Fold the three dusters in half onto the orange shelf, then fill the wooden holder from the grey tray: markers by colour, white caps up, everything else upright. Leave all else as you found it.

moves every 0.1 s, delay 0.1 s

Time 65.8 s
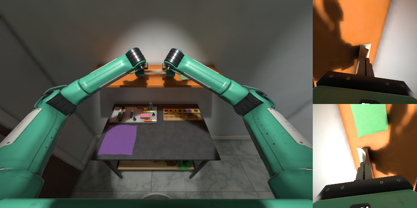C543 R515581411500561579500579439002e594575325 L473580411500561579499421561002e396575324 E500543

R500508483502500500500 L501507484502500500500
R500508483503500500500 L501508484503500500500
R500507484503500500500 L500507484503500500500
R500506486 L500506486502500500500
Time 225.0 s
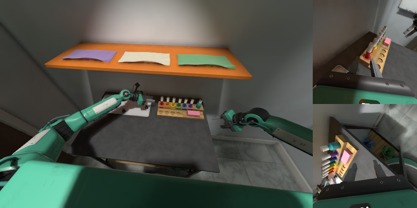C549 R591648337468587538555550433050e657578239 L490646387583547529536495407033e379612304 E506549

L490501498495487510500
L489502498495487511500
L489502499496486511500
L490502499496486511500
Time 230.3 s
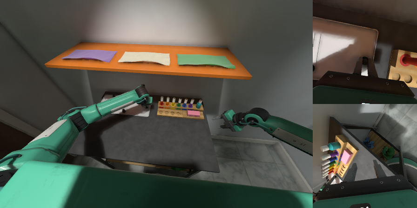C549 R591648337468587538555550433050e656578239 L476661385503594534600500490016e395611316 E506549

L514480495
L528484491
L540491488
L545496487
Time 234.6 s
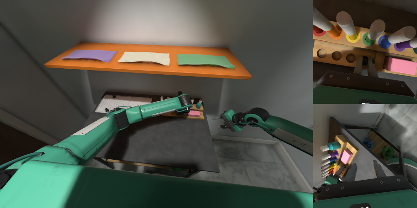C549 R591648337468587538555550433050e656578239 L538663368503594534600500490016e447615322 E506549

L499499499500500500512
hold
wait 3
L499494499
L498489498
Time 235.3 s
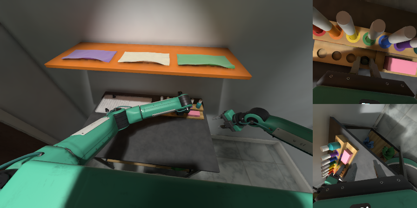C549 R591648337468587538555550433050e656578239 L538663368503594534600500490028e447615322 E506549

L498483498
L496481497
L485481498501500499500
L470485500
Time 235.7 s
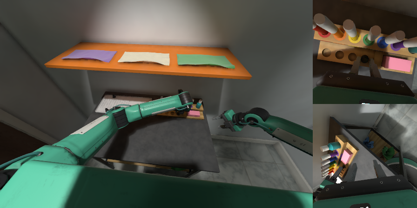C549 R591648337468587538555550433050e656578239 L537657367504594534599500490028e444613324 E506549

L457491502500500500500
L452495502
L450499502
L450500503500500500505
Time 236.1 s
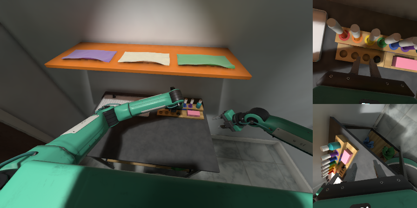C549 R591648337468587538555550433050e656578239 L520653368504594534599499490028e426613323 E506549

L449500504
L449499504500500500496
L448500505
L448500505
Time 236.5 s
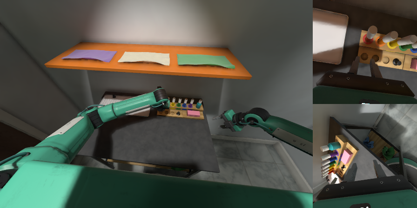C549 R591648337468587538555550433050e656578239 L499654370504594535599499490029e407612320 E506549

L448499504
L449498504
L449498504
L449498504500500500505
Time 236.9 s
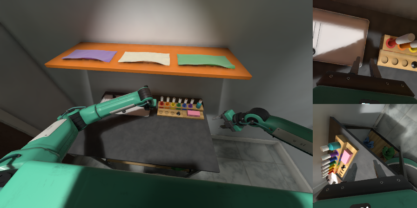C549 R591648337468587538555550433050e656578239 L478653372504594534599499490029e389609313 E506549

L448499504
L449500503
L449501503500500500497
L450500503
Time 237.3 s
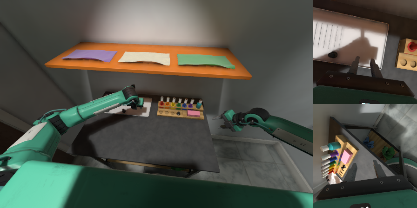C549 R591648337468587538555550433050e657578239 L457653374504594535599499490034e373605305 E506549

L451500502
L453501502
L464506501
L477510500
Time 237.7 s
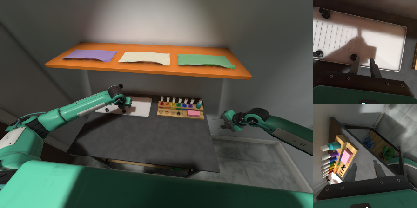C549 R591648337468587538555550433050e657578239 L437654375504594534599499490031e362600296 E506549

L488509500
L492506500500500501504
L496503500
hold
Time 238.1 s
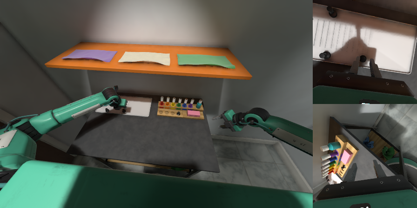C549 R591648337468587538555550433050e657578239 L432658375504594534599500490035e361600294 E506549

L500500499500500500497
hold
hold
hold
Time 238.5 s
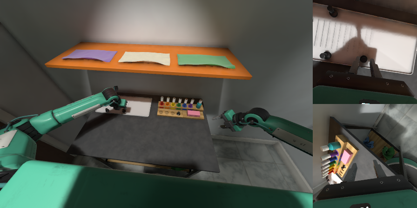C549 R591648337468587538555550433050e657578239 L432658375504594534599500490032e361600294 E506549

L500502500
L499506501
L499511501500500500503
L498513500
L498511500500499500496
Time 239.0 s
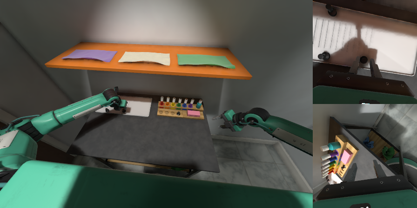C549 R591648337468587538555550433050e657578239 L432661376504594534599500490035e362601294 E506549

L498508499
L500504499
hold
hold
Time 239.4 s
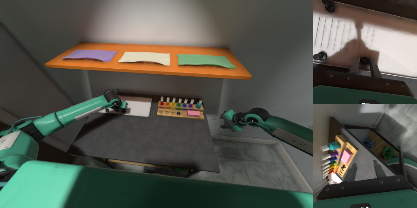C549 R591648337468587538555550433050e657578239 L432665376503594534600500490031e362602294 E506549

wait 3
L499499499500500500496
hold
L499500499500500500496
hold
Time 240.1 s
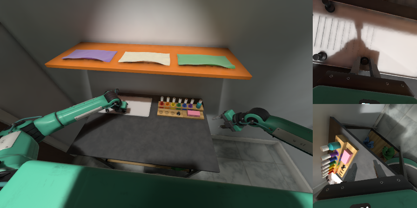C549 R591648337468587538555550433050e657578239 L432665376503594534600500490023e362602294 E506549

L500499499500500500496
hold
L500499500500500500496
hold
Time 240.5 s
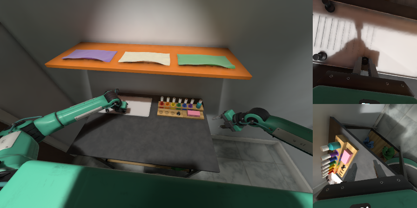C549 R591648337468587538555550433050e657578239 L432665376503594534600500490016e362602294 E506549

L500500499500500500496
hold
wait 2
L499495499
L499489499
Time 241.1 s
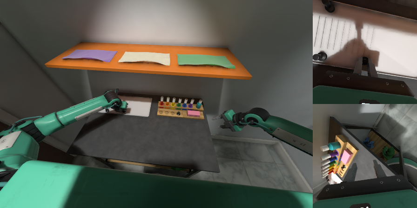C549 R591648337468587538555550433050e657578239 L432665376503594534600500490016e362602294 E506549

L500482499
L503478499
L515479499
L529484498
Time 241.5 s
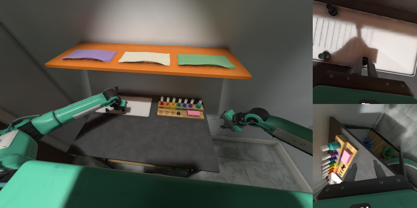C549 R591648337468587538555550433050e657578239 L433657376503594534600500491016e362600296 E506549

L541492496
L547495495e526510522
L550497495
L550498495
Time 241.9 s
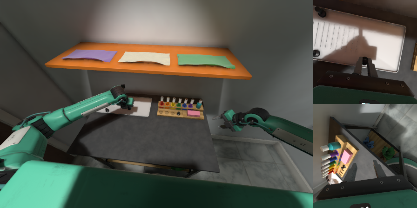C549 R591648337468587538555550433050e657578239 L450654374503594534600500491016e373604304 E506549

L550498495
L550498494
L549497495
L549497495
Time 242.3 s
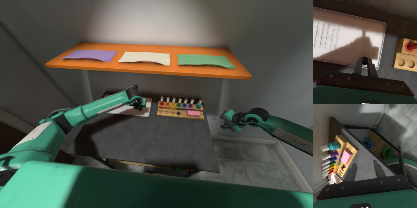C549 R591648337468587538555550433050e656578239 L471654373503594534600500491016e389610313 E506549

L548498496
L549499495
L549499495
L549499495501501499500
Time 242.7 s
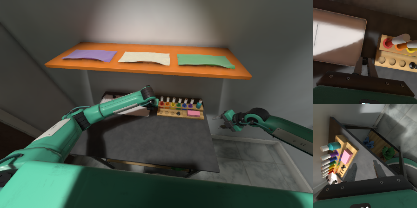C549 R591648337468587538555550433050e656578239 L492654371503594534600500491016e406612319 E506549

L548499496
L547499496
L548499496
L547500496
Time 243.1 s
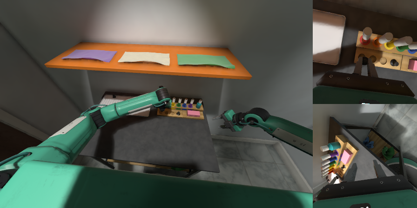C549 R591648337468587538555550433050e656578239 L512654370504594534599500490016e424613323 E506549

L538503497
L525508497
L511512498
L503512499
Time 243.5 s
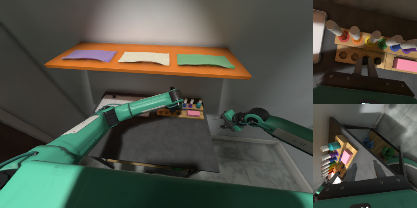C549 R591648337468587538555550433050e656578239 L526656369504594534599500490016e435614323 E506549

L500510500
L499507500
L499504500
hold
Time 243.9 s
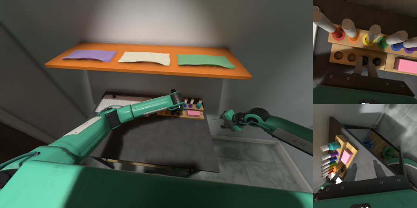C549 R591648337468587538555550433050e656578239 L527660369504594534599500490016e435615323 E506549

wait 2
L499499499
L500501499
L500502499
L499502499
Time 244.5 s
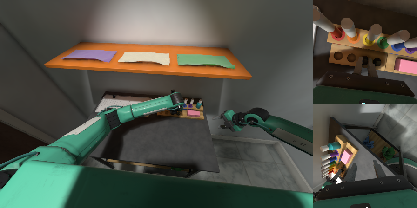C549 R591648337468587538555550433050e656578239 L527661369504594534599500490016e436615322 E506549

L499501499
L499502499
L499502499
L499502499
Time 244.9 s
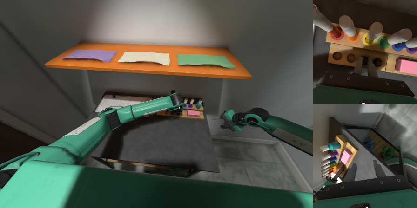C549 R591648337468587538555550433050e656578239 L527662369504594534599500490016e436616322 E506549

L499502499
L499503498
L499503498
L499502499
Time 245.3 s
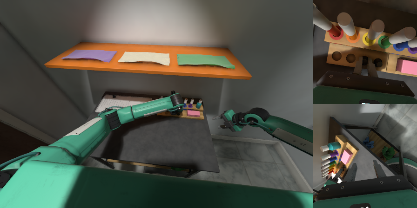C549 R591648337468587538555550433050e656578239 L527664369504594534599500490016e436616322 E506549

L499499499
hold
hold
hold
hold
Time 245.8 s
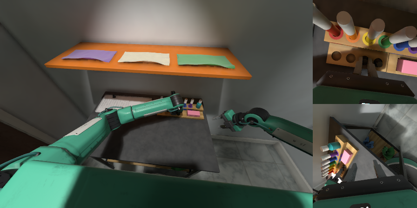C549 R591648337468587538555550433050e656578239 L527664369504594534599500490016e436616322 E506549

hold
L499499499500500500514
L499499499500499500512
hold
L499499499500500500500
hold
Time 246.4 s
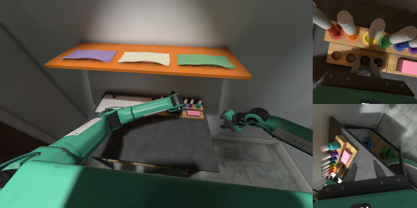C549 R591648337468587538555550433050e656578239 L527664369504594534600500490028e436616322 E506549

hold
L499494499
L499488498
L499482497
L496480497
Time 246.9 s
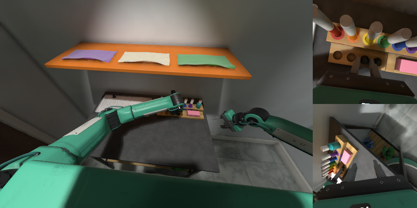C549 R591648337468587538555550433050e656578239 L527660368504594534600500490028e436615323 E506549

L483481499
L468485501499500501500
L456492502
L450497502
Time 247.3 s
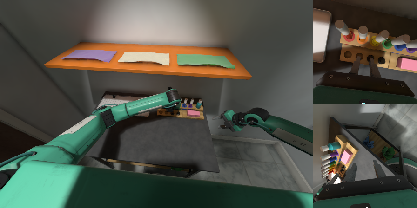C549 R591648337468587538555550433050e656578239 L516654369503594534600500490028e425613323 E506549

L448500502
L449499503500500500504
L449499503
L449500502
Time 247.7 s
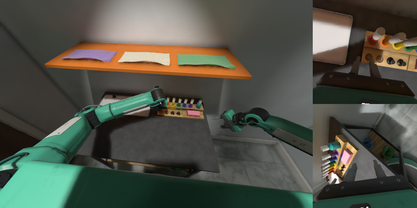C549 R591648337468587538555550433050e656578239 L495654370503594534599500490028e406612320 E506549

L448500502
L448499503500499500505
L447499503
L447499503500500500497
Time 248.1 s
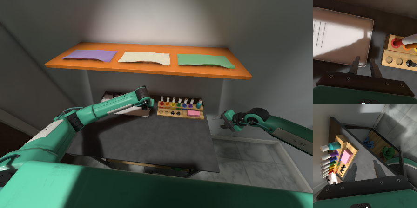C549 R591648337468587538555550433050e656578239 L473654371503594534600500491033e388609313 E506549

L447499503
L449499503
L449499502
L449498502
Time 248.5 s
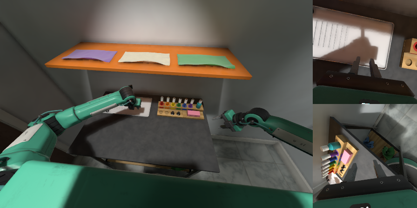C549 R591648337468587538555550433050e657578239 L452654373503594534600500490030e372604304 E506549

L448499502
L448500502500500500504
L448501502
L449500503500500500497
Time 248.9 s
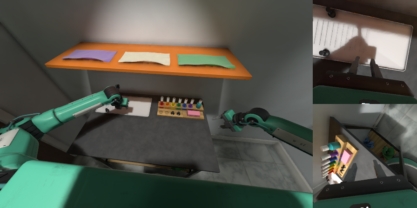C549 R591648337468587538555550433050e657578239 L431654374503594534599500490034e360598293 E506549

L449499502
L449498502
L448497502
L449499502
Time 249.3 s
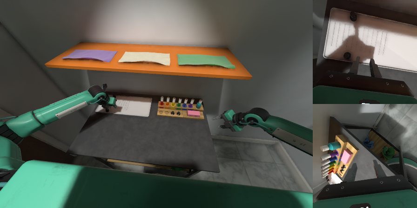C549 R591648337468587538555550433050e657578239 L410653375503594533599500490031e351591284 E506549

L461503502
L476507502
L488509501500500500504
L493508500
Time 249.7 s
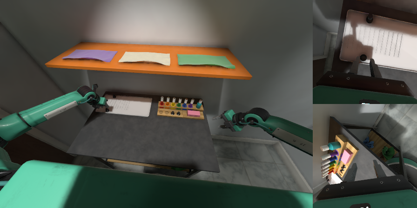C549 R591648337468587538555550433050e657578239 L398656376503594533599500490032e348588280 E506549

L496504499
L499501499500500500497
L500499499
hold
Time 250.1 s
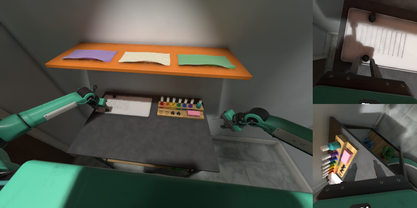C549 R591648337468587538555550433050e657578239 L397657376503594533599500490032e348588279 E506549

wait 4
L501498499
hold
hold
hold
L501502500
L501504500501500500503
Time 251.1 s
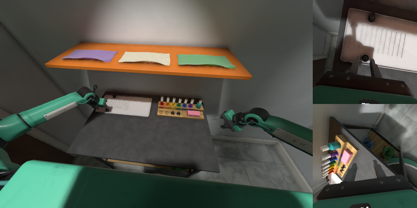C549 R591648337468587538555550433050e657578239 L397657376503594533599500490032e348588280 E506549

L502508501
L501509501501500500497e503503504
L502511501e504503506
L501510501
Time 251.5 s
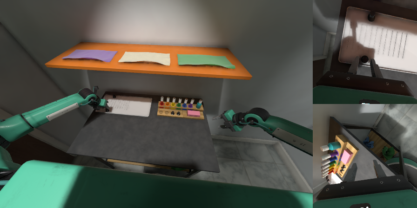C549 R591648337468587538555550433050e657578239 L398661377503594534599500490030e348589280 E506549

L502509501
L501506500
hold
L500500499
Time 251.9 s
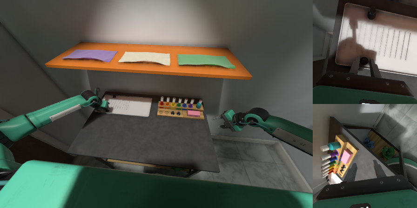C549 R591648337468587538555550433050e657578239 L398665377503594534599500490030e349591281 E506549

hold
hold
L500499499500500500496
hold
L500499499500500500496
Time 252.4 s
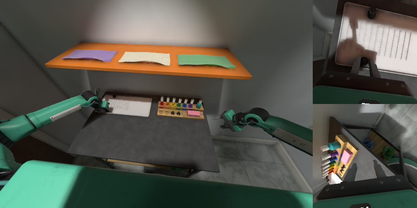C549 R591648337468587538555550433050e657578239 L398665377503594534599500490026e349591281 E506549

hold
L500499500500500500496
hold
L500499499500500500496
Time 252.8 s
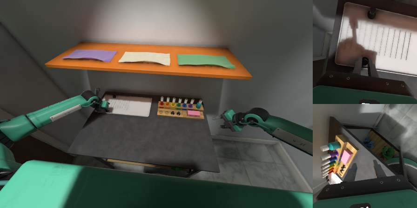C549 R591648337468587538555550433050e657578239 L399665378503594534599500490018e349591281 E506549

hold
L500499499500500500496
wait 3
L500495499
L500489499
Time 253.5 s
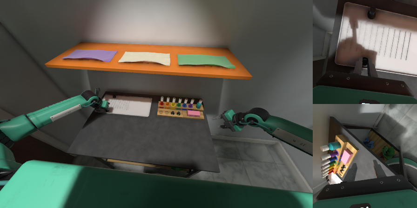C549 R591648337468587538555550433050e657578239 L399665377503594534599500490016e349591281 E506549

L501483499
L503480498
L512480498
L523483498
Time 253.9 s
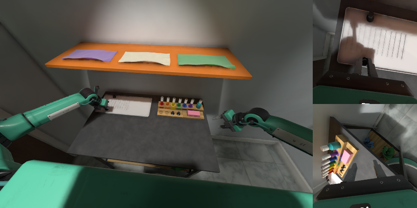C549 R591648337468587538555550433050e657578239 L399658377503594534599500490016e349589281 E506549

L536489497
L544495496
L548499496
L548501497
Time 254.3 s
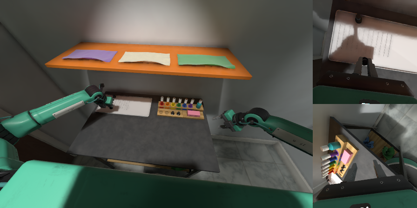C549 R591648337468587538555550433050e657578239 L415654376503594534599500490016e354594288 E506549

L547500497
L547499497
L546499497
L546501497e527514523
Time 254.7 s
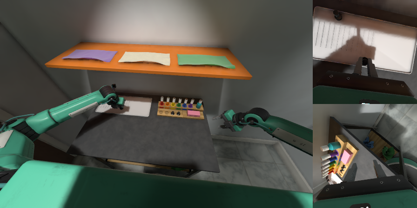C549 R591648337468587538555550433050e657578239 L435654376503594534599500490016e364601297 E506549

L547500497e529513523
L548498498e532513524
L548498498e535513523
L548498498e536512522
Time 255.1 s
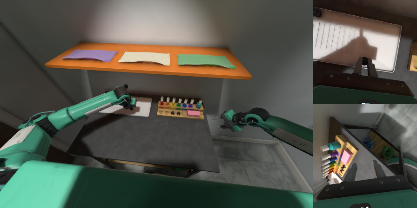C549 R591648337468587538555550433050e657578239 L454654375503594534599500490016e376606306 E506549

L547498497
L546499495501500500500
L547498495
L548498495
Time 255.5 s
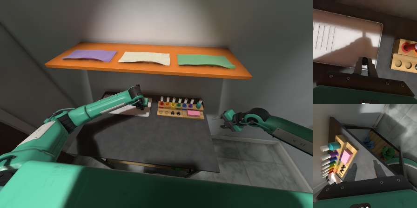C549 R591648337468587538555550433050e656578239 L474654374503594534600500490016e391610314 E506549

L548499496
L547500497
L546500497
L545499496
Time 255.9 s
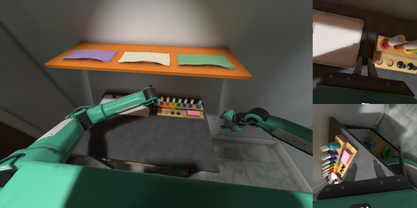C549 R591648337468587538555550433050e656578239 L494654373503594534600500490016e409613320 E506549

L545499496
L543499496
L532503497
L519508498
